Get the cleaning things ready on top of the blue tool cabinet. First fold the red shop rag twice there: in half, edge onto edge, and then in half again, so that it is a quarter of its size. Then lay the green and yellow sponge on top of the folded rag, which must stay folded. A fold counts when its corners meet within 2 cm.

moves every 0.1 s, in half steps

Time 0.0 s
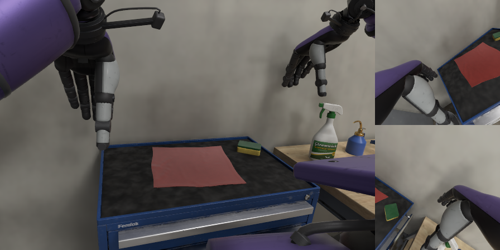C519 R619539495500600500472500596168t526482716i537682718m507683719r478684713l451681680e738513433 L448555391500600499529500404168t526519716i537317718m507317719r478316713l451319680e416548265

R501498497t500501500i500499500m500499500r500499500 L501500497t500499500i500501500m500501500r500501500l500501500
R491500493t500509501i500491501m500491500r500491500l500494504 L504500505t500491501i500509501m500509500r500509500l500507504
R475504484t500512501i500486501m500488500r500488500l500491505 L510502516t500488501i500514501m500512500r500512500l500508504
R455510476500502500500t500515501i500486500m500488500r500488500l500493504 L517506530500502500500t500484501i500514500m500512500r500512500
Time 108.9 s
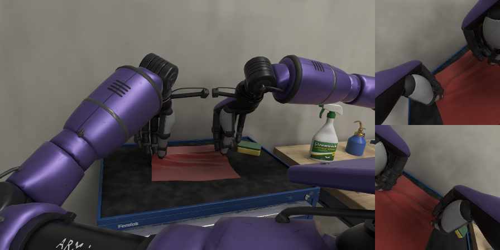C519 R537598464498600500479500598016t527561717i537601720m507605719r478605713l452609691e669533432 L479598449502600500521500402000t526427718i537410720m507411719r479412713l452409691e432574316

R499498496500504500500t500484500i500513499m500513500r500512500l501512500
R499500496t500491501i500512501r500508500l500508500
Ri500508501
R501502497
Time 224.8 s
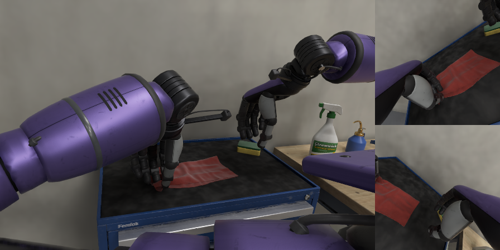C519 R563581452497600499459500591062t526538718i536626719m507626719r478627713l452630691e701511435 L485604412502600503538502408004t527432716i537403718m507401717r478402713l452399692e418554285

Lt500505501
L501500497i500498501l500501500
L501494497t500505501r500501500
L501492497m500498501
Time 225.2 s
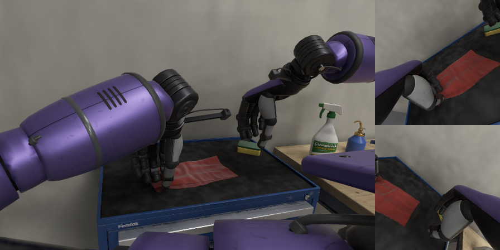C519 R562581452497600499459500591062t526538718i536626719m507626719r478627713l452630691e701511435 L485604412503600502538501408010t527437717i537401719m507400718r478404713l452400692e418554285

L501490497
hold
Lt500501501
Lt500503501i500495501m500496501r500490500l500491500
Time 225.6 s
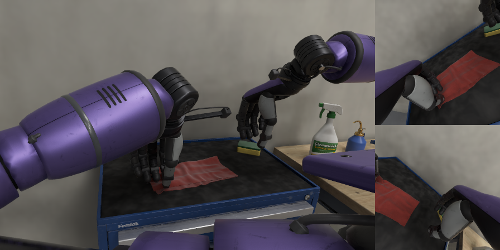C519 R562581452497600499459500591062t526538718i536626719m507626719r478627713l452630691e701511435 L485603412503600502538501408012t527439717i537401719m507399719r478404713l452400692e418554285

hold
L501494497
L501478497
L499464498502502499500
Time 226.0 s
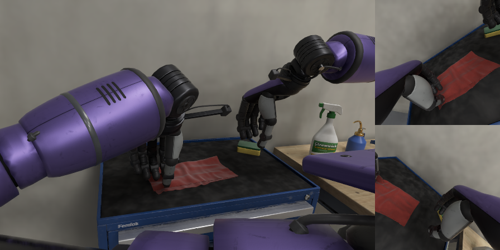C519 R562581452497600499459500591062t526538718i536626719m507626719r478627713l452630691e701511435 L485600412503600503538501408019t527441718i537396720m507396719r478395713l452392692e418554286

L491462503504512501500
L482472509507524502500
L474480511509530501500
L474482511511532500500e492494456
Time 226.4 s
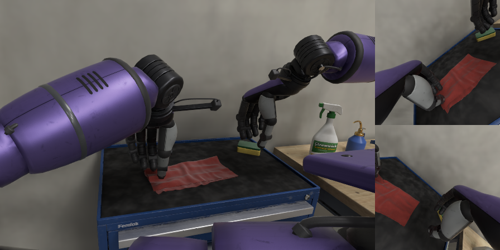C519 R562581452497600499459500591062t526538718i536626719m507626719r478627713l452630691e701511435 L482595415502600506520505402019t527441718i537396720m507395719r478394713l452391692e417552280

L475478513515532501500
L475478513515532501500
L475482513515532501500
L476488515515532499500
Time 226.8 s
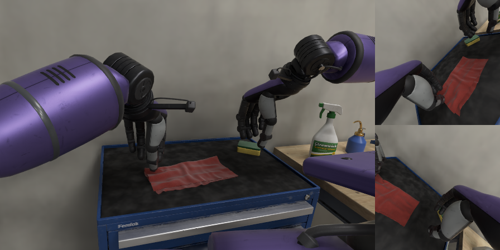C519 R562581452497600499459500591062t526538718i536626719m507626719r478627713l452630691e701511435 L477591419502599512497512401019t527441718i537396720m507395719r478394713l452391692e416549270

L478492516515530499500
L479494518515530499500
L483498519514530497500
L482500519514530493500
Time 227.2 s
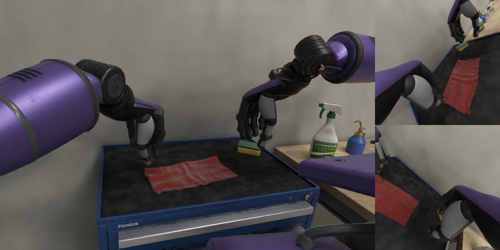C519 R563581452497600499459500591062t526538718i536626719m507626719r478627713l452630691e702511435 L473590424507598520470522407019t527441718i537396720m507395719r478394713l452391692e416550265

L480502520513528489500
L478504523512528487500
L481504524511528490500
L481504524511528490500
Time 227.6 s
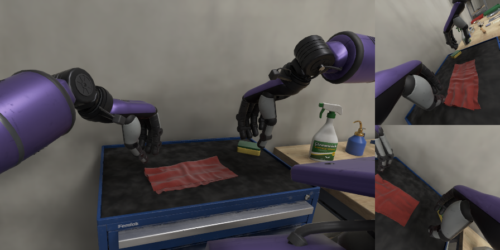C519 R562581452497600499459500591062t526538718i536626719m507626719r478627713l452630691e702511435 L470591430520595525451532419019t527441718i537396720m507395719r478394713l452391692e416553267

L484506525509528490500
L482508526509528490500e511538581
L484510527509530490500
L484512527507530491500
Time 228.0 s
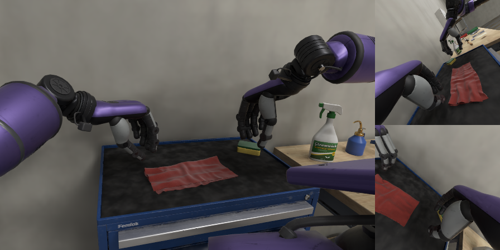C519 R563581452497600499459500591062t526538718i536626719m507626719r478627713l452630691e702511435 L467591436534590527436543436019t527441718i537396720m507395719r478394713l452391692e418560277

L487514528508530493500
L488514530508530493500
L488518530506530494500
L489520529504530494500
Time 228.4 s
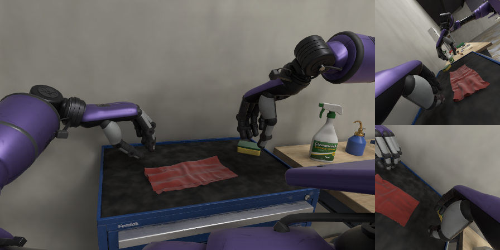C519 R562581452497600499459500591062t526538718i536626719m507626719r478627713l452630691e702511435 L464594442546585525427553457019t527441718i537396720m507395719r478394713l452391692e422569295

L492518524505526496500
L497514520504520499500
L498510513500514500500
L501506508499508503500
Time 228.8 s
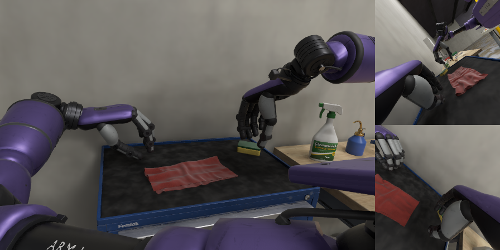C519 R562581452497600499459500591062t526538718i536626719m507626719r478627713l452630691e702511435 L463597446554582521424558470019t527441718i537396720m507395719r478394713l452391692e429572313

L501504504499504504500
hold
hold
hold
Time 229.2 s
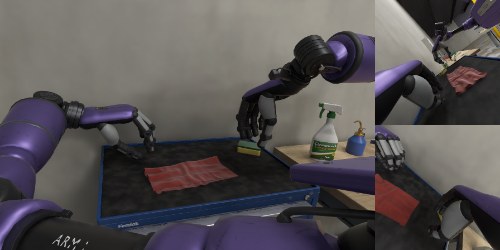C519 R563581452497600499459500591062t526538718i536626719m507626719r478627713l452630691e701511435 L463597447553583520422556471019t527441718i537396720m507395719r478394713l452391692e430571315

hold
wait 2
L501498496
hold
hold
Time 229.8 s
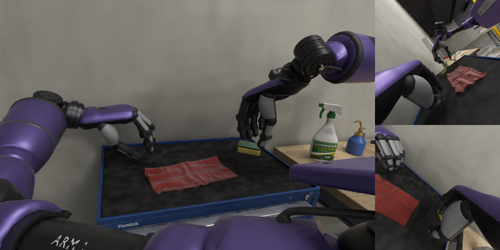C519 R562581452497600499459500591062t526538718i536626719m507626719r478627713l452630691e701511435 L463597447552583520422556471019t527441718i537396720m507395719r478394713l452391692e430571315

hold
L505494490497492503500t500495500i500506500m500505500r500505500l500505500e501494502
L508488482494482506500t500494500r500506500l500506500e485490471
L509480473493472509500t500494500i500506500m500506500r500506500l500506500
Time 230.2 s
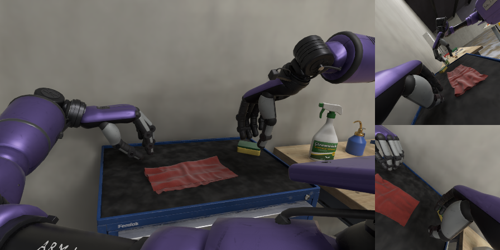C519 R562581452497600498459500591062t526538718i536626719m507626719r478627713l452630691e701511435 L464597445547586520423551462009t527436718i537401720m507400720r478399713l452396692e427570309

L512478470491468510500t500497499i500503499m500501499r500504500
L512480470493466509500t500491498i500506498m500503499
L512480470495466508500t500498499i500502499m500501499
L511482471494468506500t500495498i500503499m500502499
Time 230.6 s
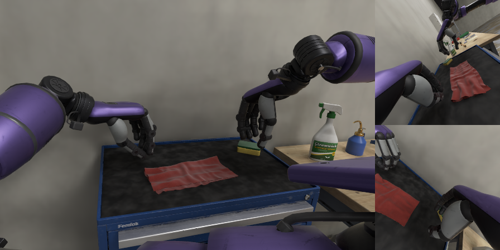C519 R562581452498600498459501591062t526538718i536626719m507626719r478627713l452630691e701511435 L466594439533592523431540439000t527430716i537406719m507403718r478402713l452398692e420564289

L511482472492468507500t501493497i500504498m500503499
L513486476493468509500i500504499
L513488476493468509500t500493498
L513488476493468509500t500501501i499500500m500499501e495472487
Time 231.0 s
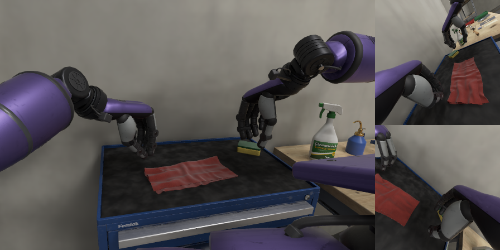C519 R563581452498600498459501591062t526538718i536626719m507626719r478627713l452630691e701511435 L467593435520596521447529420000t527427715i537407718m507405718r478402713l452398692e417556277

L511490479491468510500t499505502i500498500m500497501
L512492481491468510500m500498501
L511494483492470507500t500505502i500497501
L509496484491468505500i500498501
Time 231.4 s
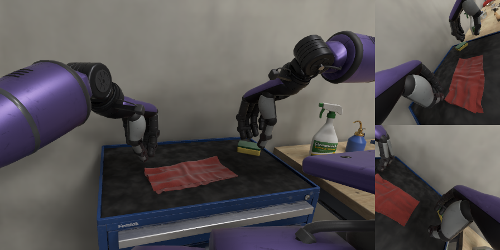C519 R563581452498600498459500591062t526538718i536626719m507626719r478627713l452630691e701511435 L468592431510598518465520409002t526432717i537404719m507403719r478402713l452398692e416550272

L510498486492468501500
L510500486491468499500
L510506486489468500500
L510508488489468500500
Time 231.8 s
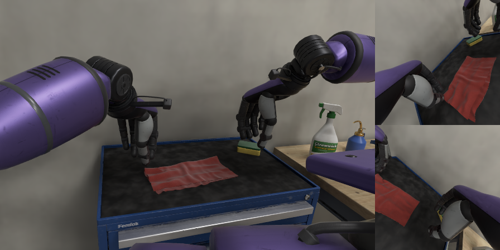C519 R562581452497600499459500591062t526538718i536626719m507626719r478627713l452630691e701511435 L470593428506599512494512401004t526434718i537403719m507403719r478402713l452398692e416549273

L509508490489468500500
L510510492487466500500
L512514491487466500500
L512516491485468501500e509504571
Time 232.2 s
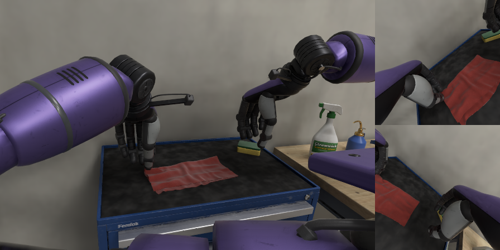C519 R563581452497600499459500591062t526538718i536626719m507626719r478627713l452630691e701511435 L471596426505600506521504402004t526434718i537403719m507403719r478402713l452398692e417550279

L511516494485470501500e510502573
L509514495487472500500
L509514497490476502500
L505518496492488503500
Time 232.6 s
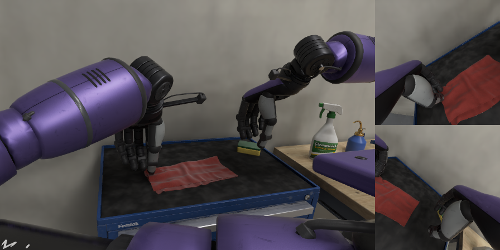C519 R562581452497600499459500591062t526538718i536626719m507626719r478627713l452630691e701511435 L473600425505600500540498409004t526434718i537403719m507403719r478402713l452398692e418549288

L503522497
L499520498498502501500
L500514500
L501506497
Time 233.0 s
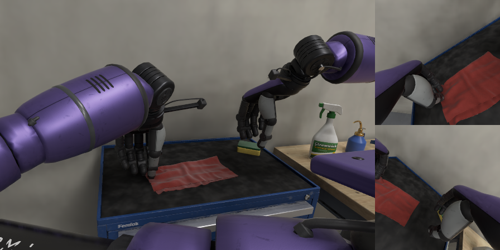C519 R562581452497600499459500591062t526538718i536626719m507626719r478627713l452630691e701511435 L473604425505600499540497408004t526434718i537404719m507404719r478402713l452398692e418551290

L503504497t500499500
L501506497m499499501
hold
Li500499501
Li500498501
Lt500504500i500494501m500494502r500496500l500496500
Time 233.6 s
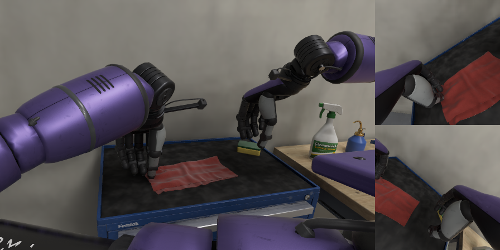C519 R563581452497600499459500591062t526538718i536626719m507626719r478627713l452630691e701511435 L473604425505600499540497408003t526433718i537404719m507404719r478402713l452398692e418551290

L502506493t500514499i500483500m500484501r500488499l501490499
L503506490t500525499i500479500m501480500r500480500l501486500
L503506490t500536498i500472498m501471499r500475500l499478500
L504504492t500540498i500460498m501465499r501484500l500479501
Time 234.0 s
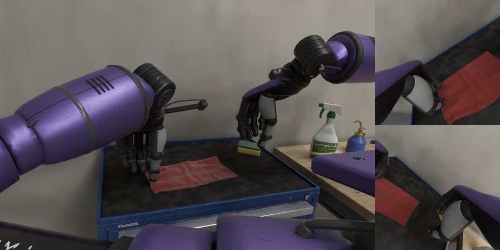C519 R563581452497600499459500591062t526538718i536626719m507626719r478627713l452630691e701511435 L473604424504600499540497408036t526451717i536389718m507389718r478386713l453386691e418551289

L504504492t500517500i500462497m501463498r500485500l500481500
L505502490t500501501i500472498m500472499r500489500l500488499
L504502488t500497502i500490500m499487501l499493499
L503502490500500500500t501490500i500512503m499508503r500496500
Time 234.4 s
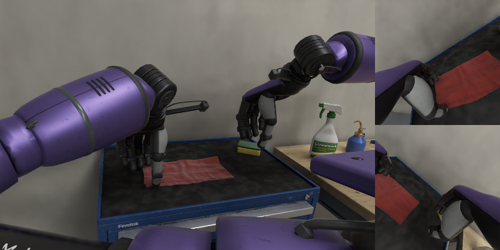C519 R563581452497600499459500591062t526538718i536626719m507626719r478627713l452630691e701511435 L474604423504600499540498408100t526474717i536347715m508349716r478367713l452363691e418551288

L503502490t500497500i500510503m499502503r500499500
L503504490t500497500i500516502m499509502
L505504490i500506501m500511501
L505504490i500505501
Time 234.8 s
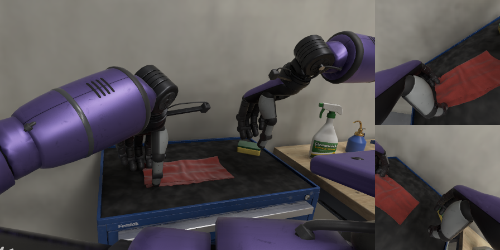C519 R563581452497600499459500591062t526538718i536626719m507626719r478627713l452630691e701511435 L474604422504600501540499408084t526470717i536362719m507358719r478365713l452361691e418551286

L505506490m500499500r500499500l500499500
L505506490t500489499i500507500m500498500r500501500l500501500
L505506490t501479498i500512499m500501500
L503506490t501477497i500513499m500505500
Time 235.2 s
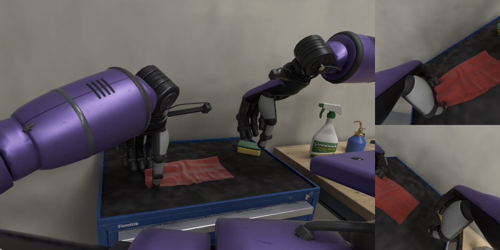C519 R563581452497600499459500591062t526538718i536626719m507626719r478627713l452630691e701511435 L475604421504600501540499408070t527461717i536368719m507361718r478365713l452362691e418551286

L502504489t501486498i500510499m500506500r500504500l500504500
L504504488t500497500m500506501r500507500l500507500
L505504490t499504501r500508500l500508500
L505504490t499506502i500500501m500503501r500506500l500506500
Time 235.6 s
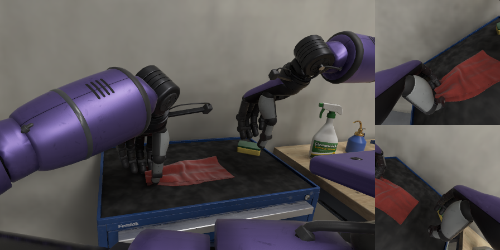C519 R563581452497600499459500591062t526538718i536626719m507626719r478627713l452630691e701511435 L476604419504600501540499408050t527449715i536377718m507369718r478372713l452369691e418551285

L503504490t499505502r500504500l500504500
L503506490t500504501r500503500l500503500
L505506490m500501500r500503500l500503500
L504506488t500502500
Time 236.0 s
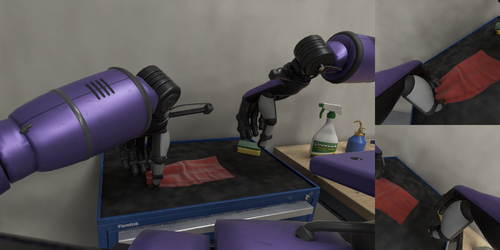C519 R563581452497600499459500591062t526538718i536626719m507626719r478627713l452630691e701511435 L476604418504600501540499408055t527455717i536376719m507370719r478377713l452373691e417551284

L504506488
L503506490
L504506492t500502501
hold
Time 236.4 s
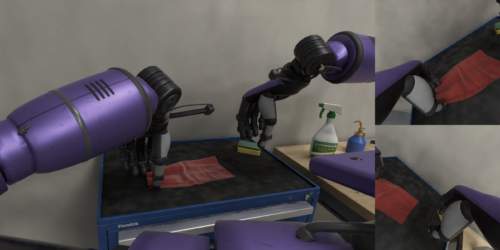C519 R563581452497600499459500591062t526538718i536626719m507626719r478627713l452630691e701511435 L476604417504600501540499408057t526457718i536376719m507370718r478378713l452374691e417551283

hold
hold
L501500502482500498500r500501500
L499494509468500495500
L496494518464500490500
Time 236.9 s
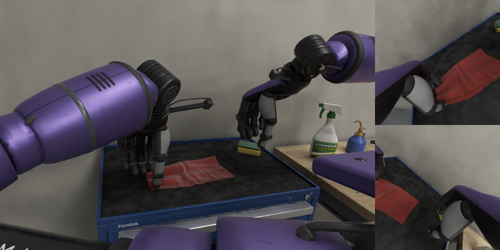C519 R563581452497600499459500591062t526538718i536626719m507626719r478627713l452630691e701511435 L476603417506599491540490409057t526457718i536377719m507371718r478378713l452374691e419550290

L494494519469502490500t500506500i500496500m500502501r500493500l500494500e526492595
L495498517481502494500t500513499i501486500m499494501r500486500l500487500
L496500518t500512500i501483501m499491502
L495504517i501485501m499491501
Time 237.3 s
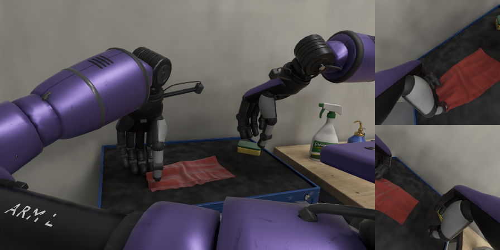C519 R563581452497600499459500591062t526538718i536626719m507626719r478627713l452630691e701510435 L476601421511596476538473411071t526468717i537371718m507369719r478366713l452363691e422548302

L494506517i501487501m500492501
L496508512
L498506507i500491501
L499494503503500501500
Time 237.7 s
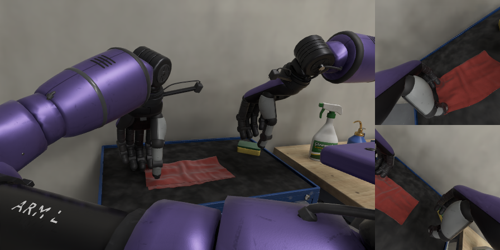C519 R563581452497600499459500591062t526538718i536626719m507626719r478627713l452630691e701510435 L474601424510597477539475411080t526470718i537364719m507363719r478365713l452362691e422548304

L497480499505502502500m500499501
L488476496507510502500i500497500m500502500
L476474494507520502500i500505500m500504500
L466478493507528502500i500507500
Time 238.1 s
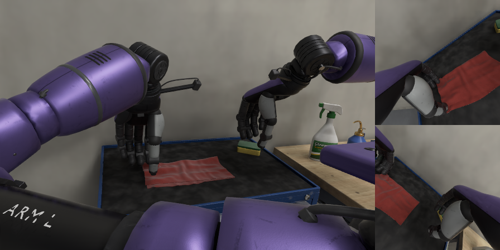C519 R563581452497600499459500591062t526538718i536626719m507626719r478627713l452630691e701510435 L471597424506598481532480407083t526470718i537359720m507364720r478365713l452362691e421547300

L462482495509532501500i500507500
L464486494509532501500
L468488495509532501500
L471494496508532499500
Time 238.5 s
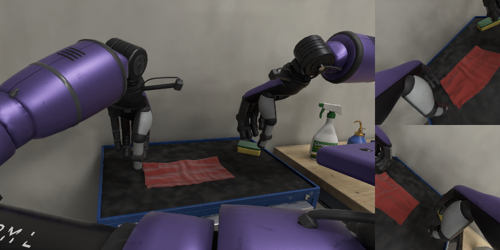C519 R562581452497600499459500591062t526538718i536626719m507626719r478627713l452630691e701510435 L464594424501599485510485402078t526470718i537366720m507366720r478365713l452361691e419547291

L469498496506532500500
L471500496506532498500e499506498
L471498496506530498500
L473498497506530500500
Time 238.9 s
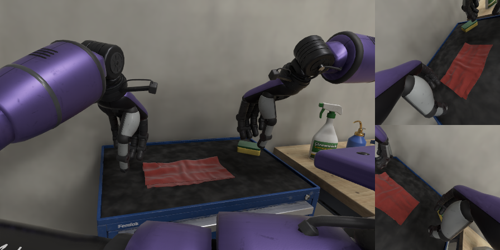C519 R563582452497600499459500591062t526538718i536626719m507626719r478627713l452630691e701511435 L457594424497599489481489402078t526470718i537366720m507366720r478365713l452361691e418548286

L473498497506532500500
L475502496504532501500
L475504496504530501500
L478506497504530501500
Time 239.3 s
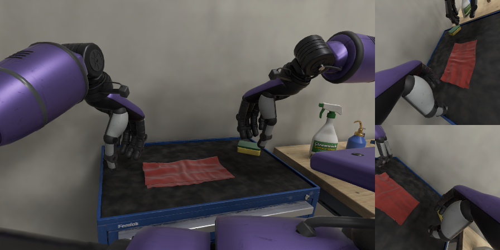C519 R562581452497600499459500591062t526538718i536626719m507626719r478627713l452630691e701511435 L451595425495600494457492410078t526470718i537366720m507366720r478365713l452361691e418549285

L478506497503530501500
L480508499503532501500
L483510500503530501500
L487510498503526501500e509508542
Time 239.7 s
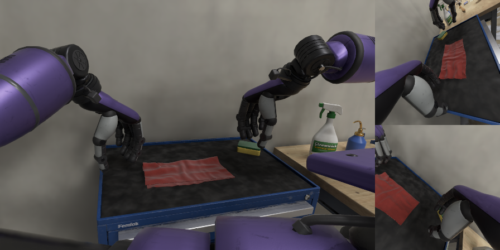C519 R563581452497600499459500591062t526538718i536626719m507626719r478627713l452630691e702511435 L447597425494600499436495424078t526470718i537366720m507366720r478365713l452361691e418552287

L490506497501518502500
L495500498501508502500
hold
L501500497
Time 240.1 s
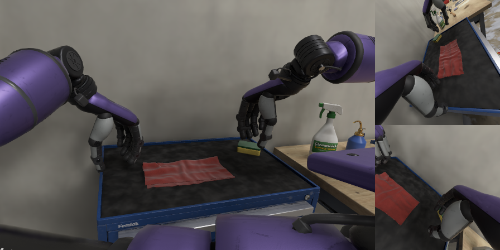C519 R563581452497600499459500591062t526538718i536626719m507626719r478627713l452630691e701511435 L445598425493600500429495430078t526470718i537366720m507366720r478365713l452361691e418551288

hold
Li500499500
Lt527489501i501482500m500492502r500499500
Lt573451487i504441491m500470504r499480502l498494499
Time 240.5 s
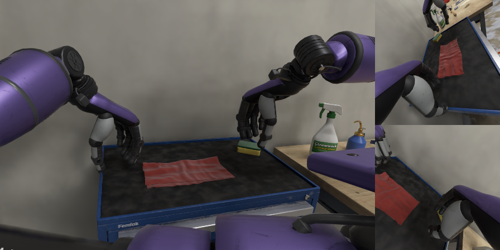C519 R562581452497600499459500591062t526538718i536626719m507626719r478627713l452630691e701511435 L445598425493600500429495430079t532469719i537362720m507364720r478365713l452361691e418551288

Lt591413459i507411472m500411491r496440496l491473494
Lt562388431i508415458m501384464r493409477l484447479
Lt505395423i505450467m501417466r493410459l484443471
Lt475433450i502480483m501458469l489460473
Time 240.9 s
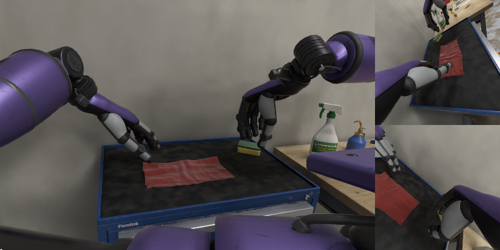C519 R562581452497600499459500591062t526538718i536626719m507626719r478627713l452630691e701511435 L445598425494600500429496429069t626350651i545261682m507247694r471271693l436310672e418551287

Lt481475483i501489489m500491492r499487489l496483486
Lt493501504i495511511m500511508r500507505l498494493
Lt496525518i484563541m498575536r502543527l499506505
Lt480548522i484622549m500654508r507627519l509571525
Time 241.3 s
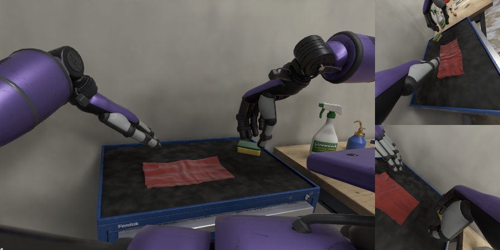C519 R562581452497600499459500591062t526538718i536626719m507626719r478627713l452630691e701511435 L445598425493600500429495429035t602330641i539274694m507263704r470267688l432293658e418551288

Lt459568512i492638526m503660442r511663456l524629493
L501498497t442575490i499589503m505600412r510621412l526622443
Lt457553487i501545493m503530437r505543421l507564426
Li500512497l508513454
